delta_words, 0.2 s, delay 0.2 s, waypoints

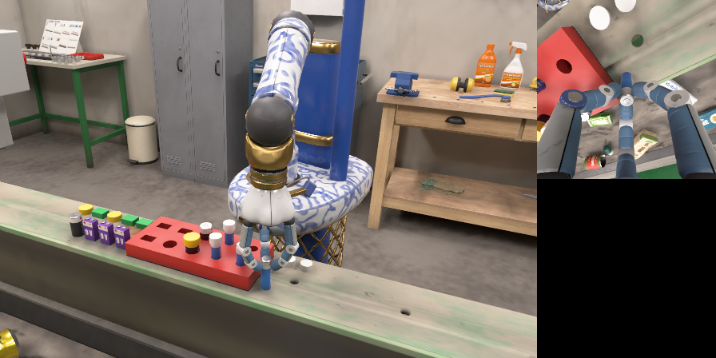R 6 432 625, 0 100 1, 12 1 -99, 17, tips 0 -16 147, 14 8 147, -15 8 147. Base. Camera 492, 1 40 91, 100 -2 0

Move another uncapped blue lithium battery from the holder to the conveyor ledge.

R up 14 ccw 1 open 14t500493500i507504500m494504500 B500500500
